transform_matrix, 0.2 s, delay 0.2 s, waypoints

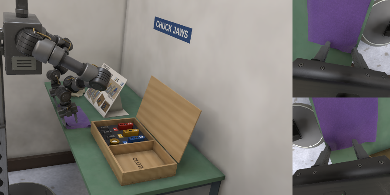R 304 -106 36, 26 16 -95, 96 2 26, 60. L 300 188 35, 27 -15 -95, -96 -2 -27, 60. Base. Camera -34 -1774 880, 42 84 -35, 91 -40 12
right matrix: -0.058 0.965 0.256 0.304 0.987 0.017 0.161 -0.106 0.151 0.262 -0.953 0.036; gripper: 0.060
left matrix: -0.023 -0.964 0.266 0.300 -0.989 -0.018 -0.149 0.188 0.148 -0.266 -0.953 0.035; gripper: 0.060
base: 0.000 0.000 0.000

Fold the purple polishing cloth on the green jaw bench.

right matrix: -0.056 0.967 0.250 0.299 0.987 0.016 0.159 -0.104 0.150 0.256 -0.955 0.071
left matrix: -0.024 -0.963 0.269 0.295 -0.988 -0.018 -0.154 0.190 0.153 -0.270 -0.951 0.065
base: 0.000 0.000 0.001
